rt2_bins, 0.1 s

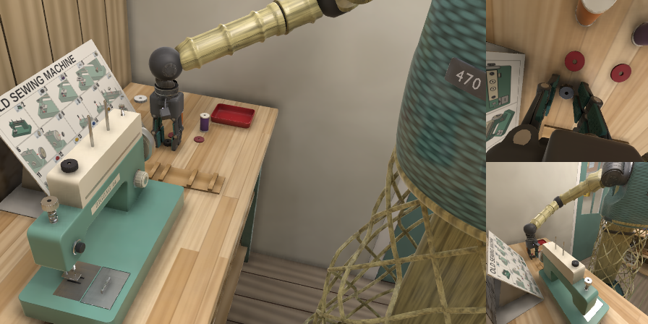R 308 -729 19, 0 0 -100, -78 63 0, 38. Base. Camera 634 266 694, -41 -70 -58, -89 45 9

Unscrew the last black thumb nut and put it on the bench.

0 128 129 135 128 128 124 169 128 128 128
